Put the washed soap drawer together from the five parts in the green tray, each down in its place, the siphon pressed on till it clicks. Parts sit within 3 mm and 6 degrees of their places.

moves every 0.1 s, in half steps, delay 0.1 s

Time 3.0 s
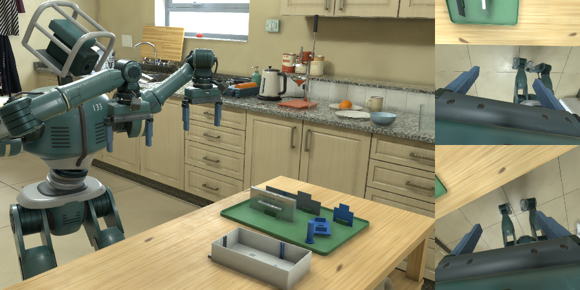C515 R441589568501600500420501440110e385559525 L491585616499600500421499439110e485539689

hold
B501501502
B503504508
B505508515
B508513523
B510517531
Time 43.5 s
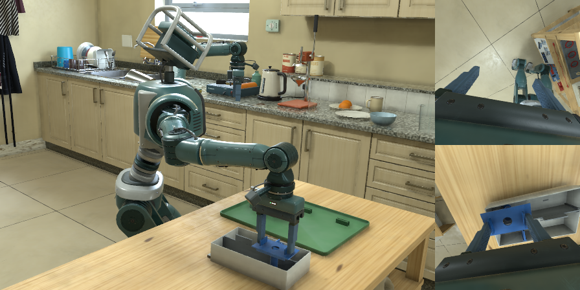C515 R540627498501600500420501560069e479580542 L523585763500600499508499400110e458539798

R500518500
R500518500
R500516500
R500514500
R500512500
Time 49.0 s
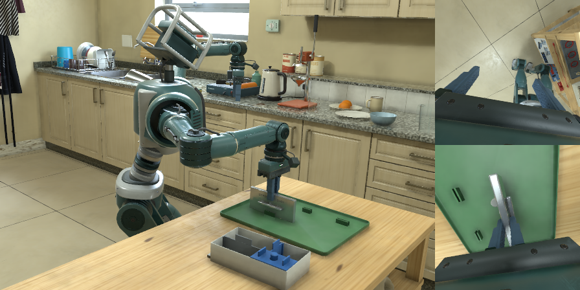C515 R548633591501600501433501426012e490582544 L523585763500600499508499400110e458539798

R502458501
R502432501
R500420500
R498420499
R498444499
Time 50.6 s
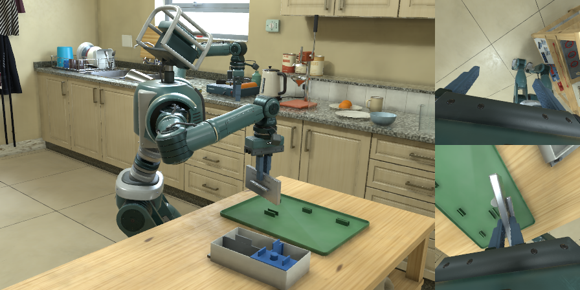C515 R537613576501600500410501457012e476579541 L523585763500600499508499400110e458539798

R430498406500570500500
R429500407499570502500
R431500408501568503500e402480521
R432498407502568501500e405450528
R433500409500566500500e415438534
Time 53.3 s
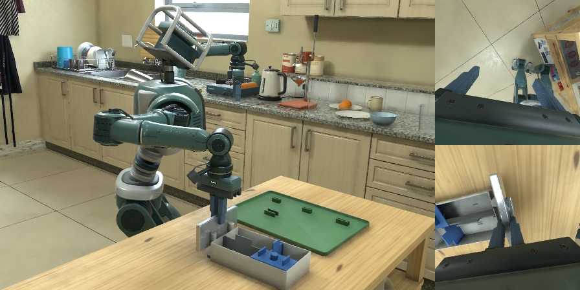C515 R506628534500600499420501560012e432571550 L523585763500600499508499400110e458539798

R500502500
hold
hold
R500508500
R500514500500502500500
R500516500
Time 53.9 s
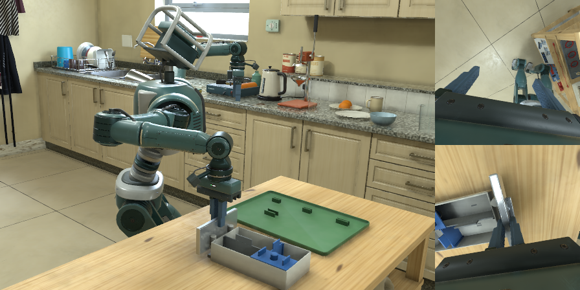C515 R506631534501600499420501560012e432571550 L523585763500600499508499400110e458539798

R500514500e501510498
R500512500e501510498
R500508500
R500504500
hold
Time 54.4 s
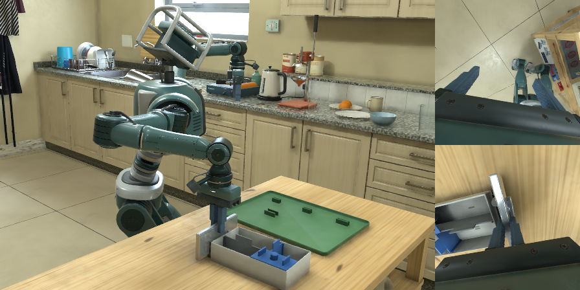C515 R506634534501600499421501561012e433572550 L523585763500600499508499400110e458539798

hold
R500502500500500500514
R500502500500500500512
hold
hold
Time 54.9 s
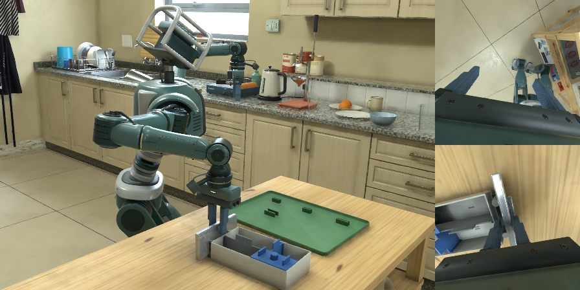C515 R506635534501600499421501561024e432572550 L523585763500600499508499400110e458539798

R500494500
R500486500
R500472500500500500516
R500454500
R495440509502500501526
R490434522
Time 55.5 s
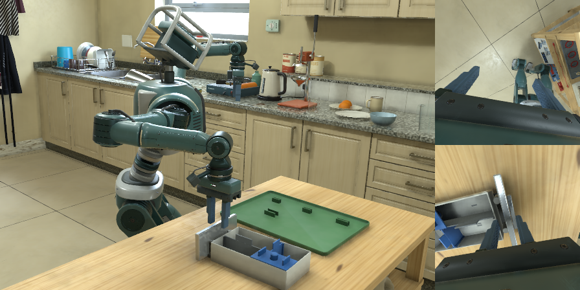C515 R506628534501600499421501561038e432571550 L523585763500600499508499400110e458539798

R486430531500500500524e486500508
R484426535
R485434533500500500516
R488448528e492474509
R492466518e494468510
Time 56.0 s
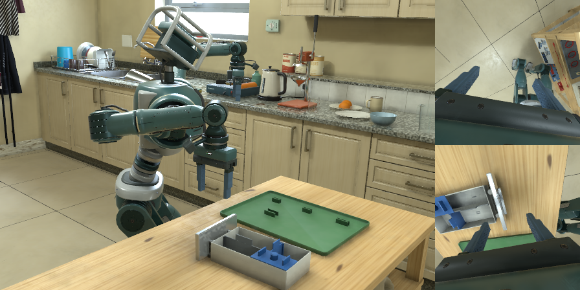C515 R502609542501600499421501561080e429570552 L523585763500600499508499400110e458539798

hold
hold
hold
hold
hold
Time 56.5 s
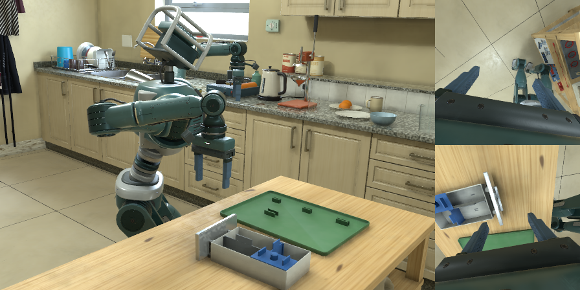C515 R501605544501600499420501561080e428566553 L523585763500600499508499400110e458539798

hold
hold
hold
hold
hold
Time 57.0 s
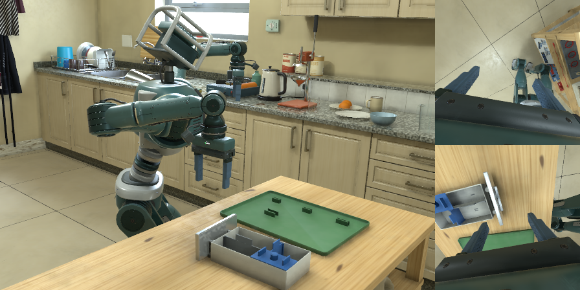C515 R501605544501600500421501561080e428566553 L523585763500600499508499400110e458539798

hold
hold
hold
hold
hold
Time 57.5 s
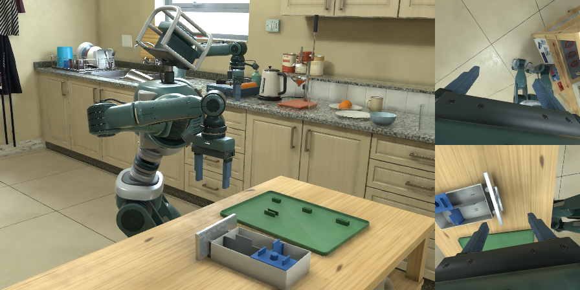C515 R501605544501600500421501561080e428566553 L523585763500600499508499400110e458539798

done
